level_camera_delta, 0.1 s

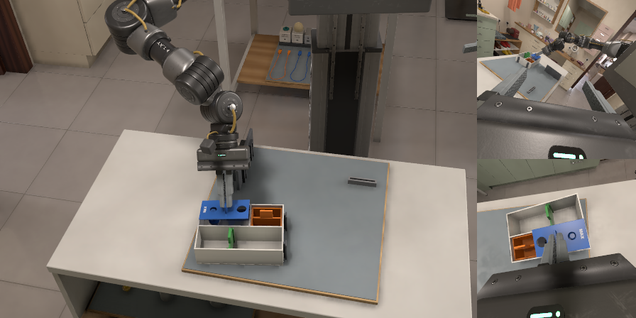R -88 963 870, 0 80 -59, -100 5 7, 3. L 474 773 1053, -99 7 -13, -14 -27 95, 110. Camera 1918, -4 69 72, 100 6 0

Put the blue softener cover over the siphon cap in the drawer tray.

R500506499500499500497 L500500500500500500500
